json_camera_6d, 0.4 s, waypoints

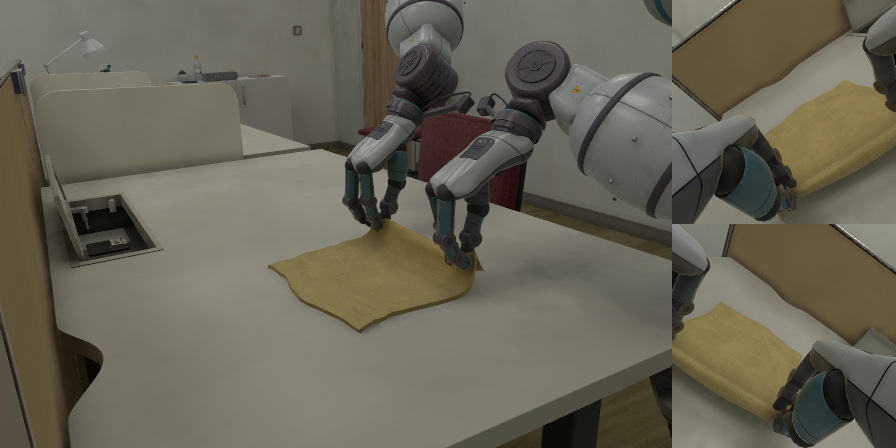R 72 -10 952, 4 95 32, -86 19 -47, 0, tips 21 47 153, 30 66 155, 5 64 154. L 172 39 782, 4 95 31, 86 -19 48, 0, tips 23 -45 155, 31 -64 155, 8 -62 154. Camera 339, -4 -95 -31
{"right": {"position": [0.072, -0.010, 0.952], "rotation": [0.505, 0.253, -0.825, -0.862, 0.192, -0.468], "gripper": 0.000, "thumb": [0.021, 0.047, 0.153], "index": [0.030, 0.066, 0.155], "middle": [0.005, 0.064, 0.154]}, "left": {"position": [0.172, 0.039, 0.782], "rotation": [-0.511, -0.244, 0.824, 0.858, -0.190, 0.477], "gripper": 0.000, "thumb": [0.023, -0.045, 0.155], "index": [0.031, -0.064, 0.155], "middle": [0.008, -0.062, 0.154]}}

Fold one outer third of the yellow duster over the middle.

{"right": {"position": [0.044, -0.005, 0.936], "rotation": [0.505, 0.254, -0.825, -0.862, 0.192, -0.469], "gripper": 0.000, "thumb": [0.026, 0.085, 0.136], "index": [0.029, 0.042, 0.143], "middle": [0.007, 0.053, 0.148]}, "left": {"position": [0.149, 0.041, 0.769], "rotation": [-0.511, -0.244, 0.824, 0.859, -0.189, 0.476], "gripper": 0.000, "thumb": [0.026, -0.087, 0.135], "index": [0.028, -0.037, 0.143], "middle": [0.007, -0.052, 0.148]}}
